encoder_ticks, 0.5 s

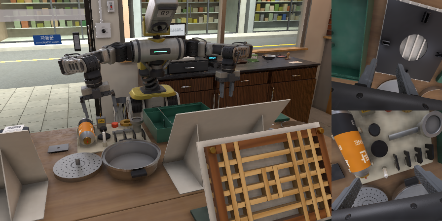R joints 77 65 -67 88 -89 99 -155, 460 -372 146, -1 13 -99, 5 99 13, 110. L joints 87 57 -81 108 90 -97 51, 423 248 145, 0 0 -100, 1 100 0, 40. Torso joints 380. Base. Camera 1559 -443 564, -89 29 -36, 31 95 -1
2919,2786,1286,3048,1038,3169,290,110,3034,2691,1129,3282,3074,947,2630,40,380,0,0,2048

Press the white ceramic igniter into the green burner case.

3039,2736,1148,3002,1009,3162,271,110,3034,2691,1129,3282,3074,948,2629,40,380,0,0,2048
